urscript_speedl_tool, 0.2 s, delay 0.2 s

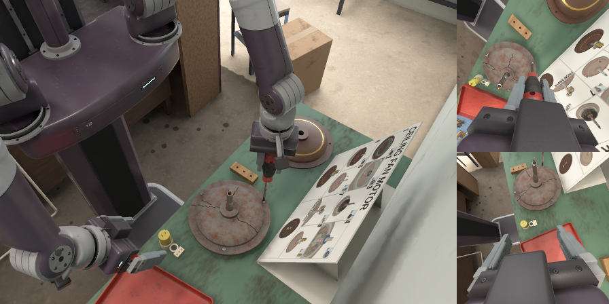R -173 659 274, 39 82 42, 73 0 -68, 94. L 94 659 457, 0 100 0, 99 0 -14, 33. Base. Camera 865, 0 80 60, 100 0 0

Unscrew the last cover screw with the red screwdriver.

speedl(in_tool([0.000, 0.000, 0.000, 0.00, 0.00, 0.00]), a=5) # right
rq_move(0) # right
speedl(in_tool([-0.006, 0.012, 0.003, 0.01, 0.01, 1.41]), a=5) # left
rq_move(192) # left
set_base([0.000, 0.000, 0.00])
